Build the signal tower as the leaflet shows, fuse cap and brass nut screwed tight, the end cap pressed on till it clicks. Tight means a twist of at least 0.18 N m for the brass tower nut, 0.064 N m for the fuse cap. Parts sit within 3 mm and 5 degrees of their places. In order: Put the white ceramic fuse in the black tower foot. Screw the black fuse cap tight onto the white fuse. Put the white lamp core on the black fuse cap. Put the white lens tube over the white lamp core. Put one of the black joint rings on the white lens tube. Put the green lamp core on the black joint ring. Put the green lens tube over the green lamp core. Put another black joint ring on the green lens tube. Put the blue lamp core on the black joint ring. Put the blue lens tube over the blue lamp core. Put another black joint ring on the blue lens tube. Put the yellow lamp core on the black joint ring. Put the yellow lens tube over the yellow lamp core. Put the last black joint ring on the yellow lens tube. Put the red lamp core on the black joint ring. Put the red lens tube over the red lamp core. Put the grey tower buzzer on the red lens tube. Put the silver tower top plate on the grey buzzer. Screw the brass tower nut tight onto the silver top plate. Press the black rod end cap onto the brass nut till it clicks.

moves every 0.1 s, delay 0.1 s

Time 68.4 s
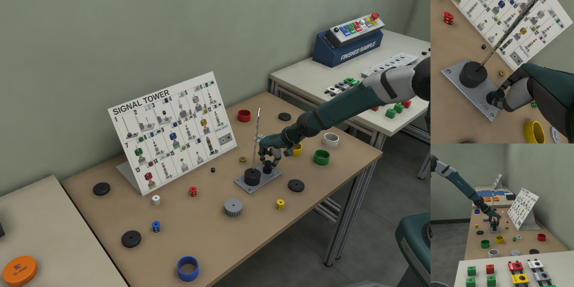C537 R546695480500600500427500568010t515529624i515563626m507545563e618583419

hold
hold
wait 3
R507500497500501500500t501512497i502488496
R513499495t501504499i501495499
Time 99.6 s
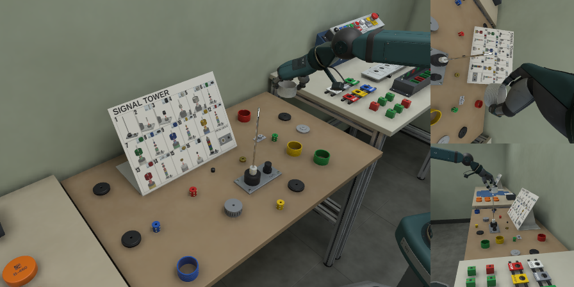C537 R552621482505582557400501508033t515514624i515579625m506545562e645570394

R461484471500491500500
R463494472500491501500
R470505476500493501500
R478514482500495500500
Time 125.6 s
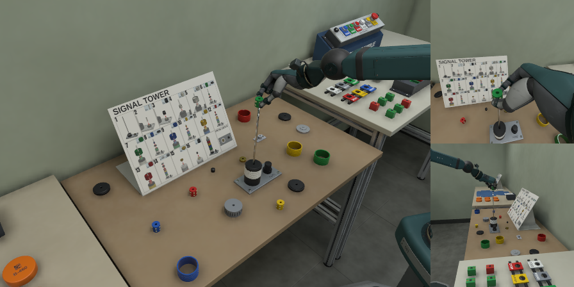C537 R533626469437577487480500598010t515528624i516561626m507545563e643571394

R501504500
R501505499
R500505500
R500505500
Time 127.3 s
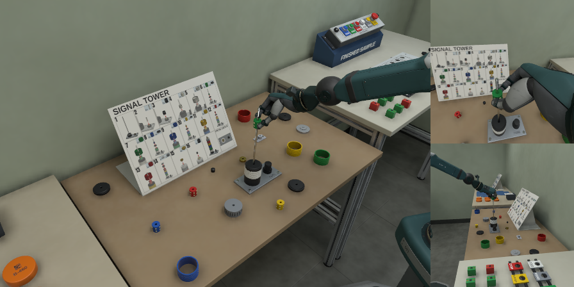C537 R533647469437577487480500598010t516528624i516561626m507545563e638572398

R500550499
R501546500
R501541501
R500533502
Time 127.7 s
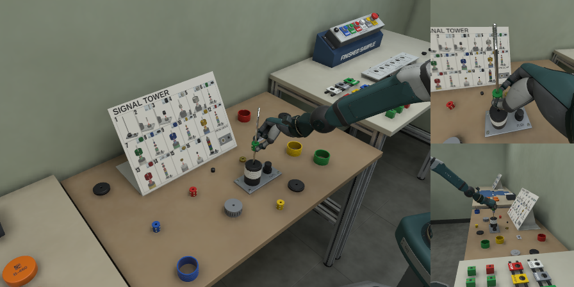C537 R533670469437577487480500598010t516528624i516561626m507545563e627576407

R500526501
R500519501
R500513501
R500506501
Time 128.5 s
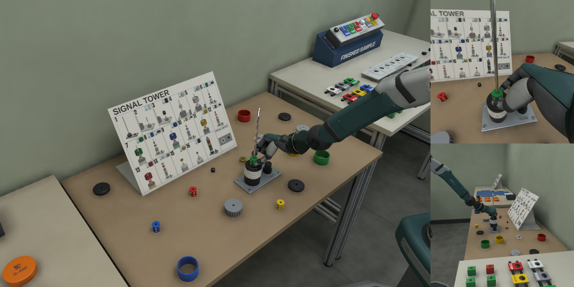C537 R533681469437577487480500598010t516528624i516561626m507545563e622578411

R502499501t500498500i500502500
R504499501500501500500t500496500i500504500
R509497502t500491499i500513499m500500502
R514494503501501499500t499479499i499524499m500497504
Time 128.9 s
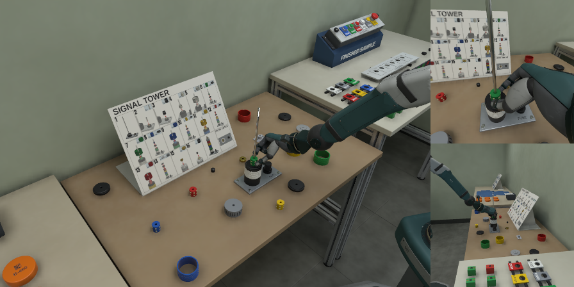C537 R534681469437577488481500598015t516524625i516564626m507545563e622578411

R521493505504499496500t499481500i499524500m500499508
R527493508507497493500t499487500i499515500m500499507
R530494509509495491500t500496500m500500506
R531497510511494489500i500501500m500500504
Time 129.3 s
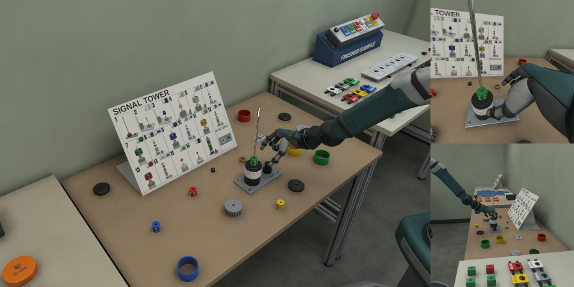C537 R544678472443582492478494597046t515505624i515588626m507543571e628576408

R529499510511493488500
R526500508511492488500
R525500508511492488500
R524501507510492488500m500500501
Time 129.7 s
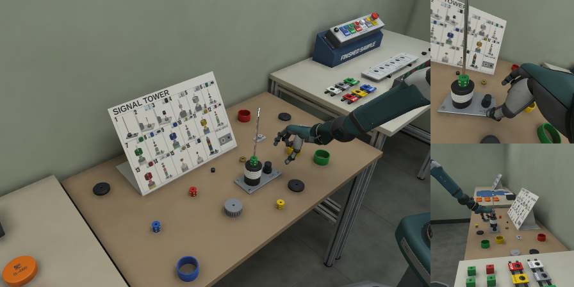C537 R557678476458591501465483592046t515505624i515589626m507543574e634574405

R523502507510491487500
R522503507510491487500
R520503508510491487500
R518502508509491488500
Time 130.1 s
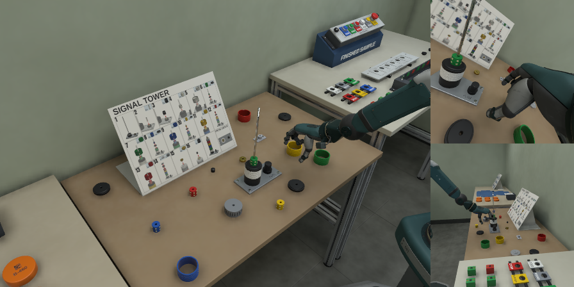C537 R567679479475596511450478584046t515505624i515589626m507543574e637573404

R518503507509491488500
R517505506509490487500
R517506507509490487500
R516506507508491488500
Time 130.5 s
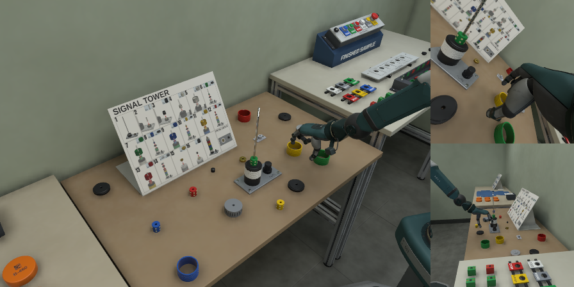C537 R575681482492597522434478572046t515505624i515589626m507543574e639572404

R517504506508491488500
R518504507509490487500
R519504507509490487500
R519504507508491487500
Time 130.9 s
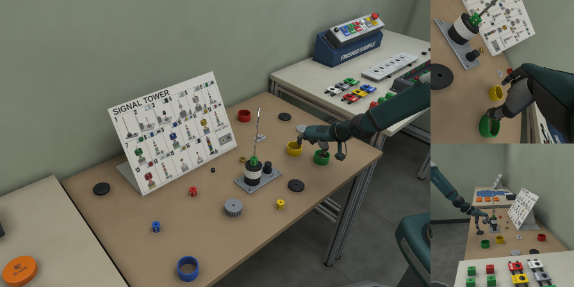C537 R583683485505594535421483559046t515505624i515589626m507543574e639572404

R519504506508491487500
R518504506507491487500
R516504506506492489500
R513504505505493490500
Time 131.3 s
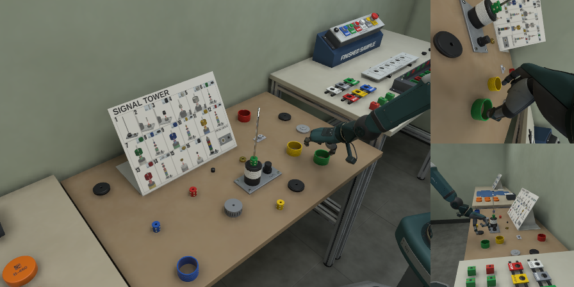C537 R591685488517587546411493546046t515505624i515589626m507543574e640572404

R511502503504494492500
R508501502503496495500
R505501501
hold
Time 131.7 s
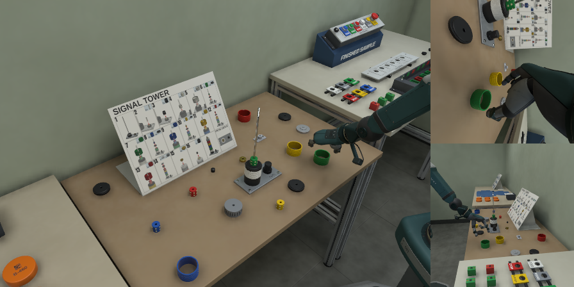C537 R596685490522582553408500539046t515505624i515589626m507543574e641572405

R501500501500500500500
hold
hold
R501505502
R501511505500501500500
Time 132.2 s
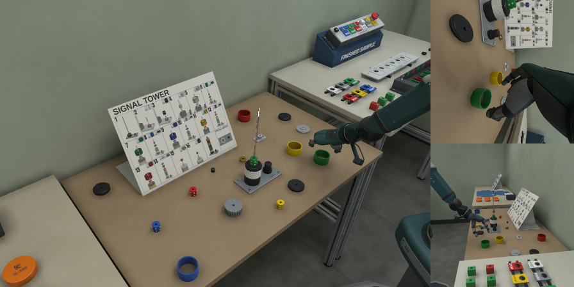C537 R596685490522582553408500539046t515505624i515589626m507543574e641572405

R502517508
R504520510500502500500
R504520510500502500500
R504518509500502500500
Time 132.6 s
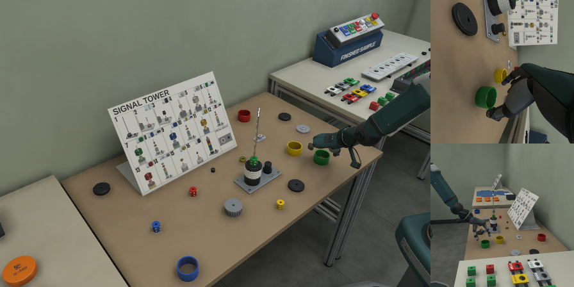C537 R597692493523582552409500540046t515505624i515589626m507543574e637575412

R503514506
R502510504
R501505502
hold
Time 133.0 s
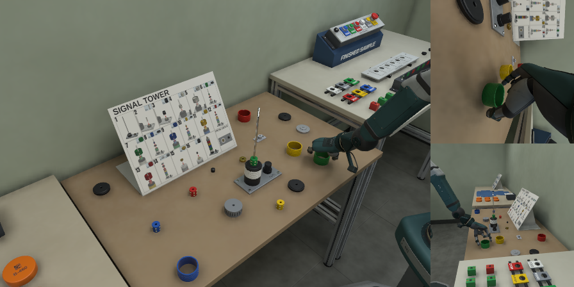C537 R598698496525582552409501542046t515505624i515589626m507543574e634577419

R501500500
hold
R500500500500500500500t500505500i500496500
hold
Rt500505500i500496500
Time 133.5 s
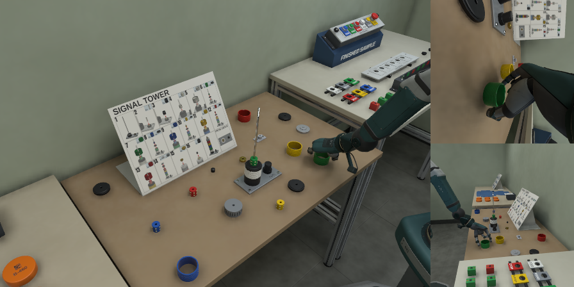C537 R598699496525582552409501542042t515508624i515586626m507543574e634578419

Rt500505500i500496500
Ri500496500
Rt500504500i500496500
Rt499503500i500495500
Rt500504500i500495500
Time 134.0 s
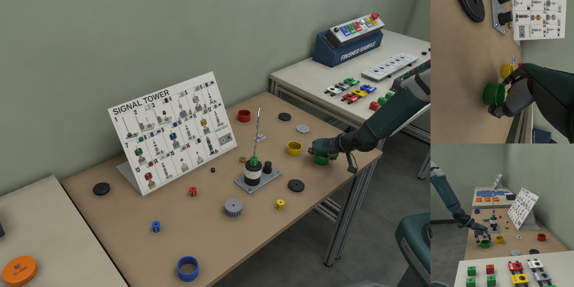C537 R598699496525582552409501542035t515513624i515581626m507543574e634578419

Rt500502500i500497500
Rt501508499i501492499m500500497
Rt501514498i501487498
Rt501514498i501487498m500500497
R500499500t501516498i502485498m500500497
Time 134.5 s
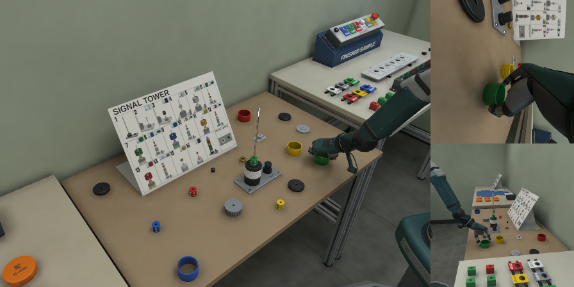C537 R598699496525582552409501542032t515514624i515579625m507543572e634578419

R500492500i502485498m500500497
R499483499m500500497
R494472498500499500500m500500497
R488463496500497500500
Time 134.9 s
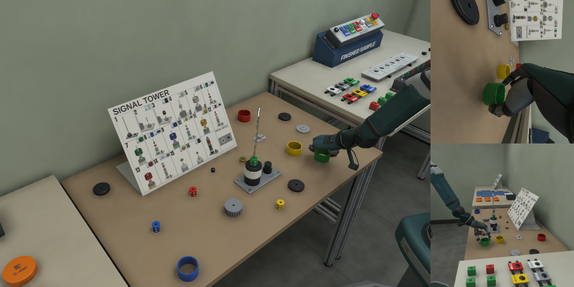C537 R597692496524582552409500542032t515514624i516579625m507543568e637575413

R482457493500495500500m500500497
R479455491500495500500
R477456489500494500500m500500497
R475456487500494500500
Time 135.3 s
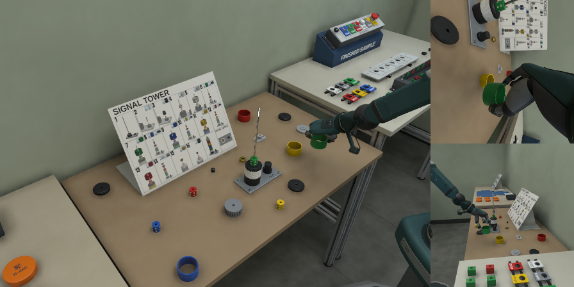C537 R590675493521582554407500536032t515515624i516579625m507543565e642572403

R475457486500494500500
R475458486500494500500m500501499
R474459486499493500500
R472458487499493500500
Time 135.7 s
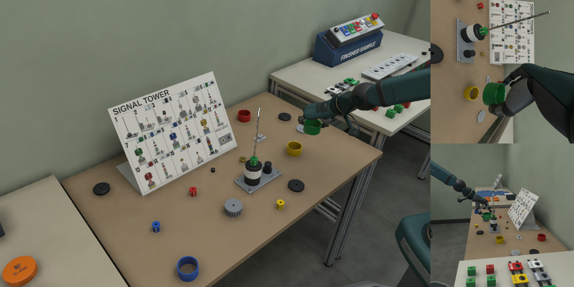C537 R579656487515582555403500526032t515515624i516579625m507544563e647570392

R470458487500493501500
R469458487500493501500
R468459488500493500500
R467461489500493500500
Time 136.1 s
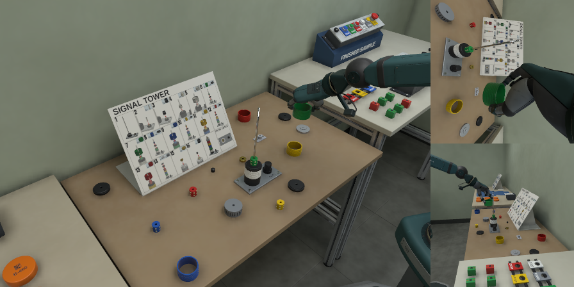C537 R567638482509582557401500516032t515515624i516579625m507544563e650570389

R466462488500493500500
R466463485500493500500
R465466483500493501500
R464471482500492501500
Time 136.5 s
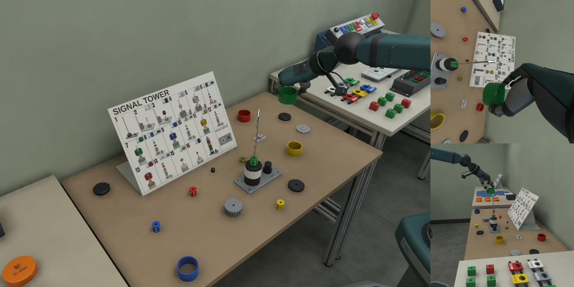C537 R552622477504582557400501505032t515515624i516579625m507544563e647570391

R462482482500492500500
R463493482500493500500
R469505484500494501500
R478513487500496501500
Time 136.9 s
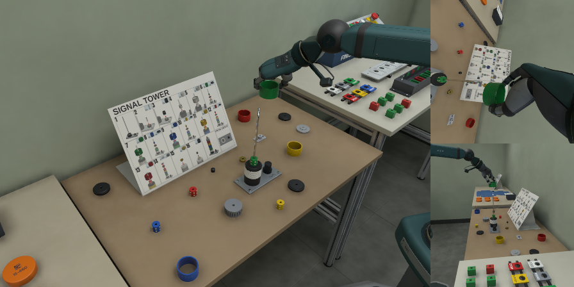C537 R537615470497582557400501494032t515515624i516579625m507544563e641571395

R487515492500497500500
R494513496
R498508498
R500502499500500501500
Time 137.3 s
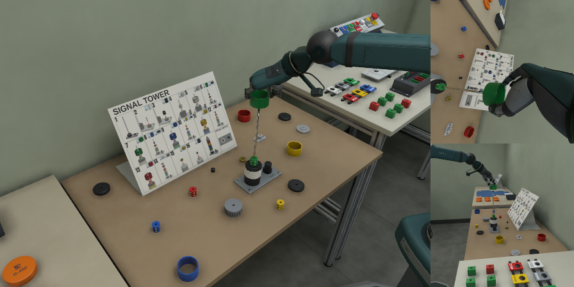C537 R532621467496582557400501491032t515515624i516579625m507544563e638571396

hold
hold
R500508500
R501518500
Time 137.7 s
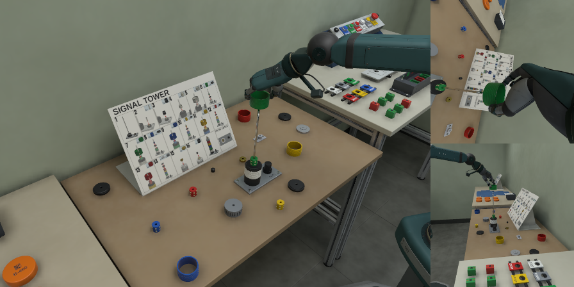C537 R532622467495582557400500491032t515515624i516579625m507544563e638571396

R501529500t502515498m500501500
R501537500
R500545499
R500549499
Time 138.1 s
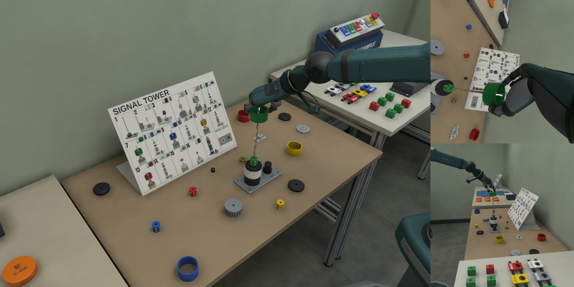C537 R532635467495582557400500491033t516514624i516579625m507545563e637572397

R500551499
R500552499
R500549500
R500545500
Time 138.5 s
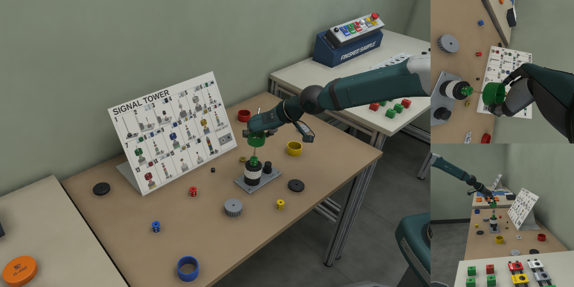C537 R532658467495582557400500491033t516514624i516579625m507545563e631573400

R500539500
R500532500
R500524499
R500516499
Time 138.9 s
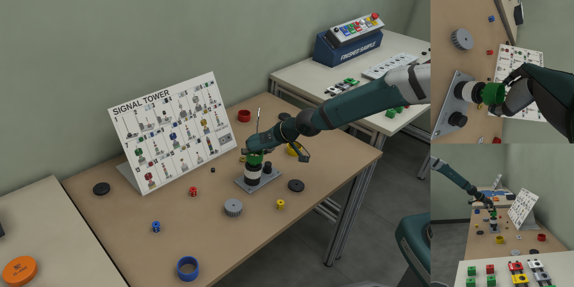C537 R532675467495582557400500491033t516514624i516579625m507545563e623576405

R501508499
hold
hold
hold
hold
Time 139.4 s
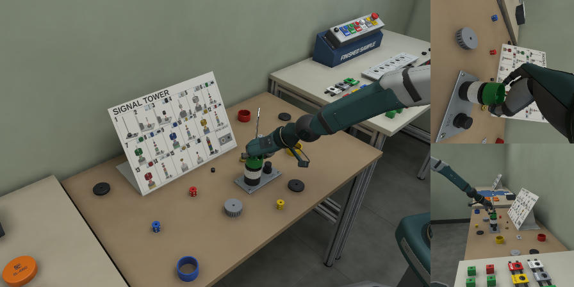C537 R532677467495582557400500491033t516514624i516579625m507545563e622577406

R499500501
R499501501
R499503501
R500505501
R500505500
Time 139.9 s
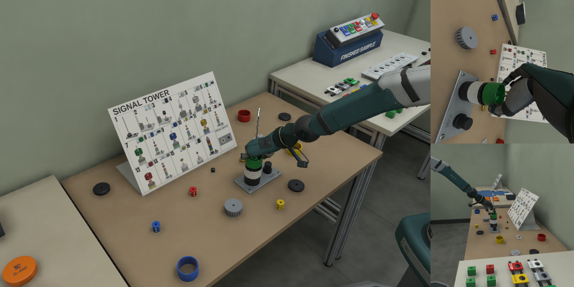C537 R532678467495582557400500491033t516514624i516579625m507545563e621577406

R500504500
R500502500
hold
hold
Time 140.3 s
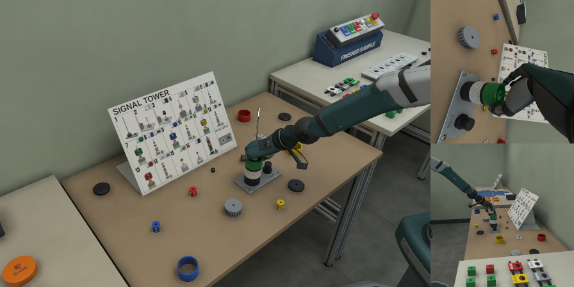C537 R532679467495582557400500491032t516515624i516578625m507545563e621578407

Rt500514498
Rt500506499i500494499
Rt501500500i500501500
Rt500498500i500502500
Rt500496500i500504500
Rt500491500i500509500m500499504
Rt499491500m500498507
Rt499495500i500505500m500498508
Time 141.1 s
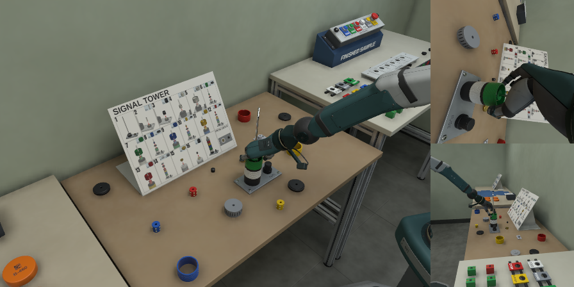C537 R532679467495582557400500491043t516508624i515586625m507544565e621578407

Rm500500506
Rm500500504
Rm500501503
R501498495500499500500
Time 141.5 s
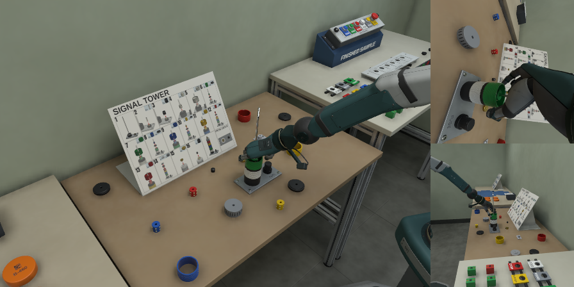C537 R532679467495582557400500491047t515505624i515589625m507543573e621578407

R502494488500498500500
R505490483500498500500
R509487482500498500500
R518485489500500500500
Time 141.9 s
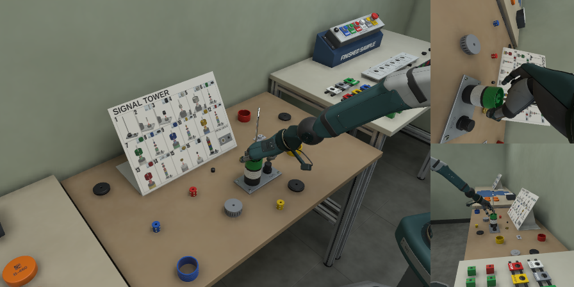C537 R533676462494582557401500489047t515505624i515589625m507544574e624576404

R526484499500503500500
R531486513500506499500
R531490526500508499500
R528495537500510499500
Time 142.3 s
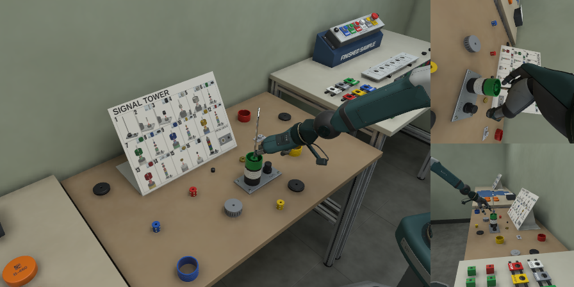C537 R546669465498582558400500496047t515505624i515589625m507544574e635572399

R523499545500511500500
R518503550500511500500
R516506552501510499500
R515508552501509499500
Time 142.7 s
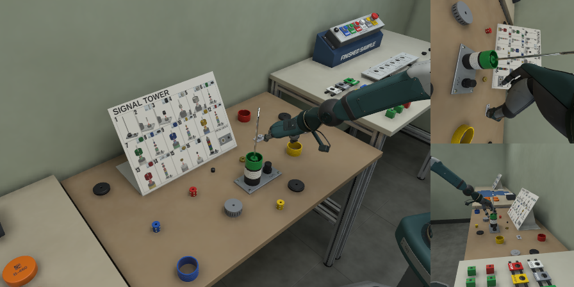C537 R554670482506582557400500510047t515505624i515589625m507544574e634573403

R515510552501509500500
R515512551500509500500
R514513551500508500500
R512513551501508500500
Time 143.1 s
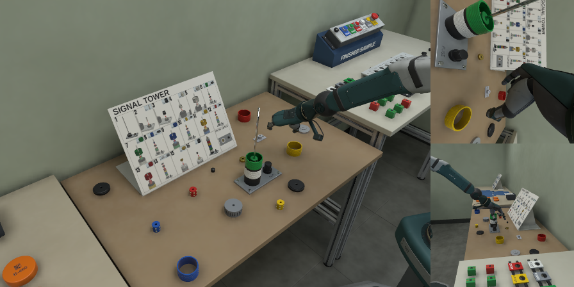C537 R560674504514582555403501523047t515505624i515589625m507544574e629577414

R512513552501507500500
R512513551500507500500
R511512550500507500500
R511512550501506500500
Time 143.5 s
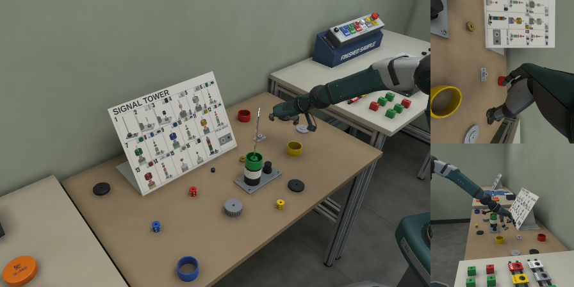C537 R565680525520582553406501533047t515505624i515589625m507544574e624584427

R510513551501506501500
R509513550501506501500
R509512548501505500500
R508511542501504500500
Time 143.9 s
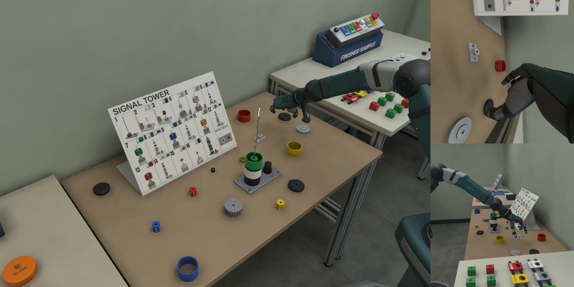C537 R570685546524582551409501542047t515505624i515589625m507544574e622595441

R507510536501503500500
R506508529501503500500
R504505521
R502502512501501500500
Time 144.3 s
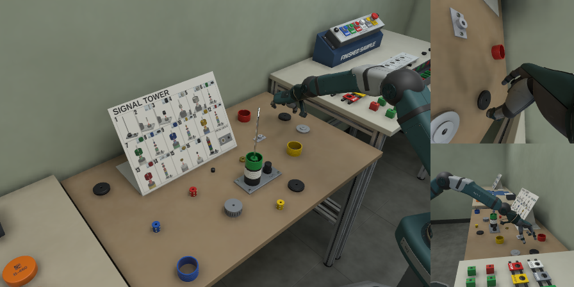C537 R573689562527582550411501546047t515505624i515589625m507544574e620607452

R501501505
hold
hold
R501505502500501500500
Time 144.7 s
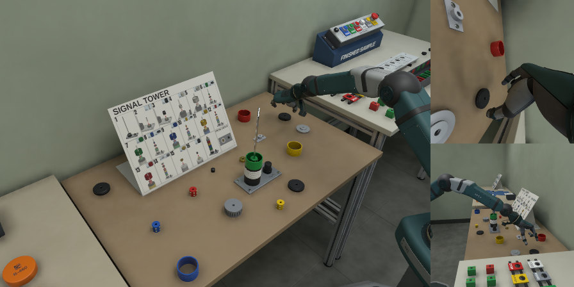C537 R573689563527582551411501546047t515505624i515589625m507544574e620608452

R502511505
R503517507500501500500
R504521508500501500500
R505521508500501500500
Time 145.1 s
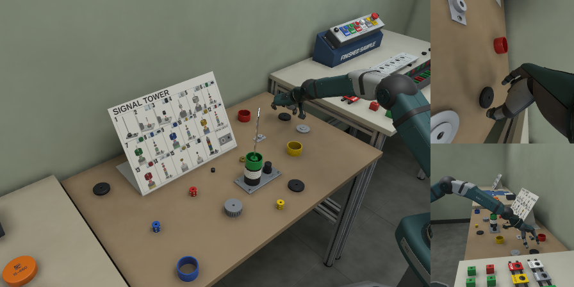C537 R574695565528582550412501547047t515505624i515589625m507544574e620611454

R504519508
R503514506501501500500
R503509504
hold
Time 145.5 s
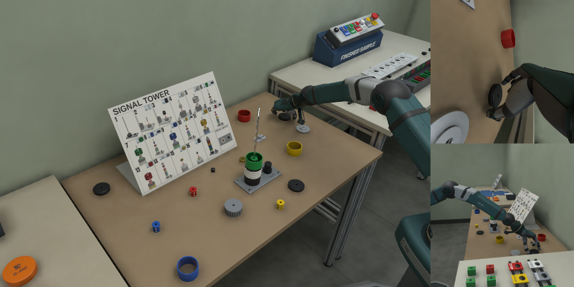C537 R576702568528582550413500549047t515505624i515589625m507544574e620617458

hold
R500500500
hold
Rt500506500i500494500
hold
R499499499
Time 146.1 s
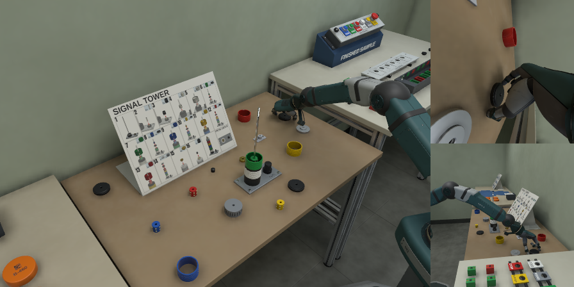C537 R576703569528582550413500549046t515506624i515588625m507544574e620618458

Rt500505500i500495500
Rt500504500i500495500
Ri500495500
Rt500499500i500499500
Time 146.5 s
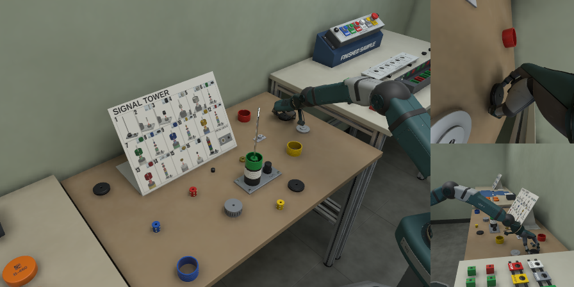C537 R576703568528582550413500549036t515512624i515580625m507544574e620618458

Rt500505500i500495500
Rt501511499i501490499m500500497
Rt501515498i501486498
Rm500500497
Rt501515498i501485498m500500497
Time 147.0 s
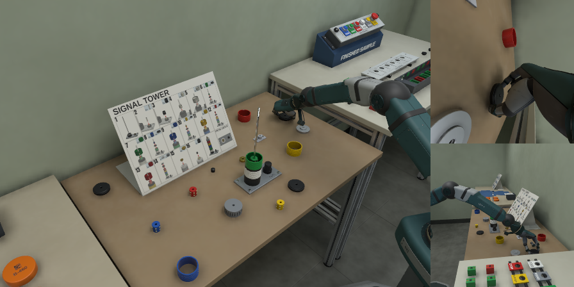C537 R576703568528582550413500549033t515514624i515579625m507544571e620618458

Rm500500497
Rm500500497
R500499500m500500497
R500492499
R498482497500500500500m500500497
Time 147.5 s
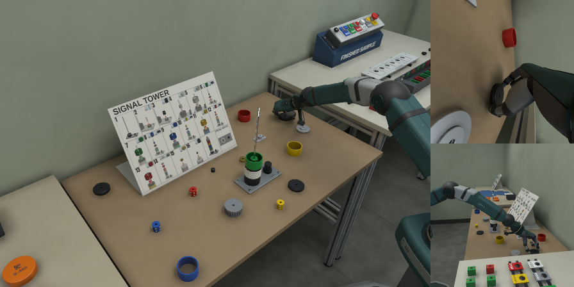C537 R576703568528582550413500549033t515514624i515579625m507544567e620618458

R495472491500499500500
R492465484500498500500m500500497
R489461475499497500500
R488459468499496500500
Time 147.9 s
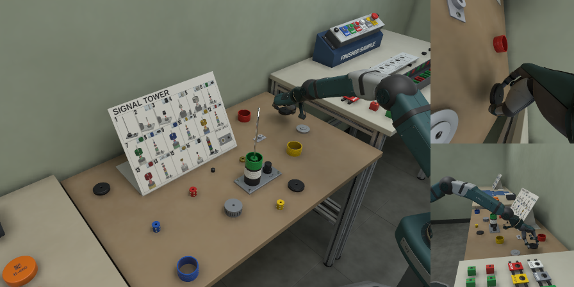C537 R574692565527582551412500547033t515514624i515579625m507544564e620610454

R487460466500496500500
R487461466500496500500
R486464465499496500500
R485466463499495500500
